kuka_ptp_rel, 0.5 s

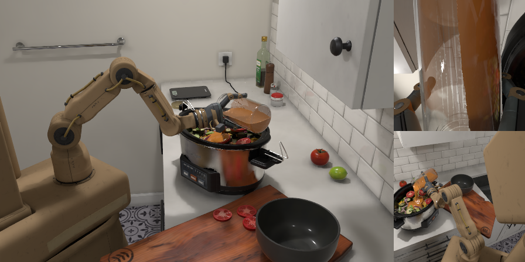R joints 37 43 110 23 -82 -155, 479 -318 286, 79 -60 11, 11 -4 -99, 72, tips 0 -43 122, 10 45 123, -10 42 123. Torso joints 556. Camera -425 -892 724, 69 58 -43, 64 -77 -3

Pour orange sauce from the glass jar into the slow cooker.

PTP_REL {A1 1.10, A2 -0.61, A3 -0.64, A4 -1.99, A5 3.83, A6 4.69}
GRIP(57.4)
